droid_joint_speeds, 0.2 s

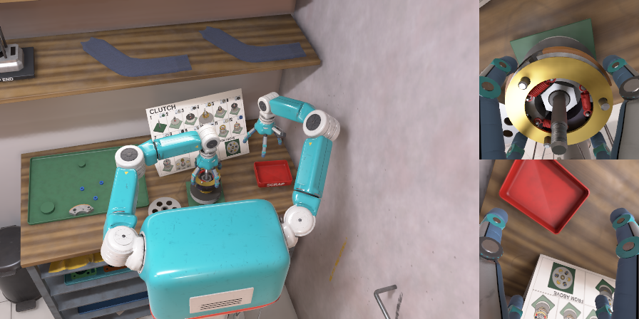R joints 122 53 -133 81 136 -64 -54, 539 -297 192, 0 1 -100, 19 98 1, 126, tips 0 -73 123, 72 0 123, 0 72 123, -72 0 123. L joints 94 15 -72 76 -90 91 19, 437 -50 145, 0 0 -100, 48 -88 -1, 115, tips 0 65 124, 63 0 124, 0 -64 124, -63 0 124. Torso joints 412. Base. Camera -672 176 1555, 63 -20 -75, -21 -97 9

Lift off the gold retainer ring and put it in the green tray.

[0.00, 0.00, 0.00, 0.00, 0.00, 0.00, 0.00, 0.00, 0.000, 0.000, 0.000, 0.000, 0.000, 0.000, 0.000, 0.000, 0.000, 0.000, 0.000, 0.000, 0.00, 0.00, 0.00, 0.00, 0.00, 0.00, 0.00, 0.13, 0.000, -0.019, -0.005, -0.010, 0.000, -0.004, 0.000, 0.010, -0.007, 0.010, 0.000, -0.004, 0.000, 0.000, 0.000, 0.00]
